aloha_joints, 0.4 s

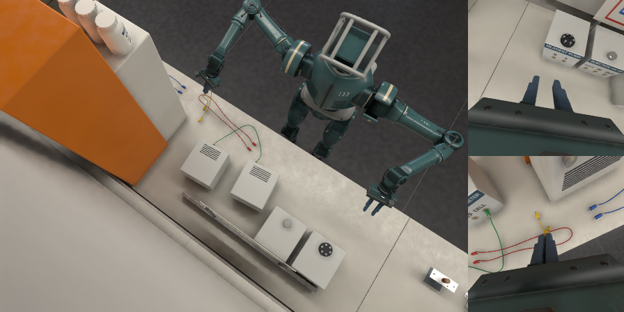R joints 60 116 -73 114 -93 50 22, 334 -566 186, 43 -14 -89, -30 -95 0, 2. L joints 121 90 -112 120 -109 65 38, 469 416 265, 64 4 -77, 7 -100 0, 28. Torso joints 504. Base. Camera 903 71 1711, -22 -20 -96, -54 84 -5
[2.113, 1.574, -1.957, 2.095, -1.902, 1.132, 0.658, 0.25, 1.047, 2.017, -1.268, 1.997, -1.617, 0.876, 0.388, 0.02, 0.504, 0.000, 0.000, 0.000]

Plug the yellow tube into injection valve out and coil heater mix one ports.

[2.111, 1.575, -1.959, 2.095, -1.904, 1.129, 0.658, 0.25, 1.081, 1.961, -1.014, 2.110, -1.729, 1.180, 0.802, 0.00, 0.505, 0.000, 0.000, 0.000]
